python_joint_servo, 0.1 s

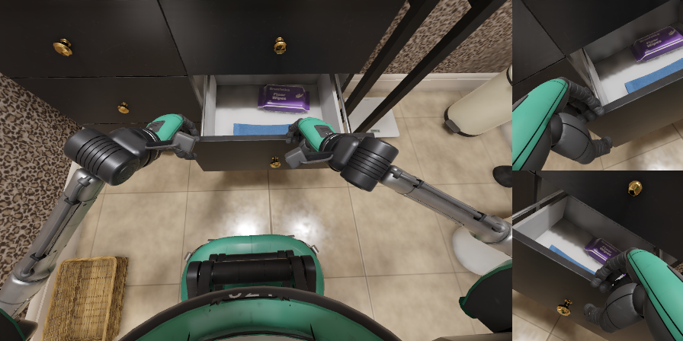R joints 20 55 -38 141 10 -66 66, 429 -113 637, 6 22 -97, 100 4 8, 25, tips 15 28 124, 21 68 125, 4 68 125, -13 68 122, -28 70 109. L joints 8 36 -18 141 15 -76 45, 436 130 649, 0 -23 -97, -100 -1 0, 30, tips 15 -24 124, 21 -69 126, 4 -70 126, -12 -70 122, -28 -72 109. Torso joints 88. Base. Head -3 50. Camera 219 -4 1077, 33 -3 -94, -5 -100 2
right.servo_j([0.353, 0.962, -0.660, 2.460, 0.176, -1.146, 1.151])
right.gripper.move(0.025)
right.move_thumb(0.015, 0.028, 0.124)
right.move_index(0.021, 0.068, 0.125)
right.move_middle(0.004, 0.068, 0.125)
right.move_ring(-0.013, 0.068, 0.122)
right.move_little(-0.028, 0.070, 0.109)
left.servo_j([0.141, 0.624, -0.316, 2.459, 0.256, -1.326, 0.789])
left.gripper.move(0.030)
left.move_thumb(0.015, -0.024, 0.124)
left.move_index(0.021, -0.069, 0.126)
left.move_middle(0.004, -0.070, 0.126)
left.move_ring(-0.012, -0.070, 0.122)
left.move_little(-0.028, -0.072, 0.109)
torso.move(0.088)
base.move(0.000, 0.000, 0.000)
head.move(-0.051, 0.872)

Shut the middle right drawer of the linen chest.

right.servo_j([0.250, 0.996, -0.675, 2.437, -0.031, -0.973, 1.189])
right.gripper.move(0.019)
right.move_thumb(0.015, 0.033, 0.123)
right.move_index(0.021, 0.065, 0.125)
right.move_middle(0.004, 0.066, 0.125)
right.move_ring(-0.013, 0.064, 0.122)
right.move_little(-0.028, 0.066, 0.109)
left.move_thumb(0.015, -0.025, 0.125)
left.move_middle(0.004, -0.069, 0.125)
head.move(-0.049, 0.875)
